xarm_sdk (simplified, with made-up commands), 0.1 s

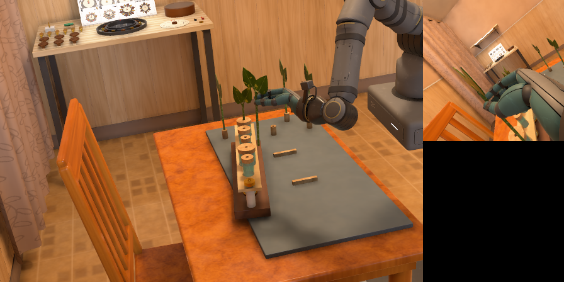R 532 132 283, 97 -24 -7, -24 -97 1, 2, tips 12 33 104, 18 48 105, 3 48 105. Base. Camera 752 1483 845, -6 -90 -43, -99 12 -11
arm.set_servo_cartesian([532.0, 132.5, 283.2, 174.5, -85.7, -8.6])
arm.set_gripper_position(23)
arm.move_thumb(12.0, 33.2, 103.6)
arm.move_index(18.3, 47.9, 104.8)
arm.move_middle(3.1, 48.1, 105.2)
base.move(0.0, 0.0, 0.0)

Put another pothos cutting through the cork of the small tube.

arm.set_servo_cartesian([548.7, 151.6, 281.5, 174.4, -85.7, -8.1])
arm.set_gripper_position(0)
arm.move_thumb(12.1, 36.9, 103.0)
arm.move_index(18.1, 45.3, 103.9)
arm.move_middle(3.2, 45.9, 104.4)
base.move(0.2, 0.1, 0.0)
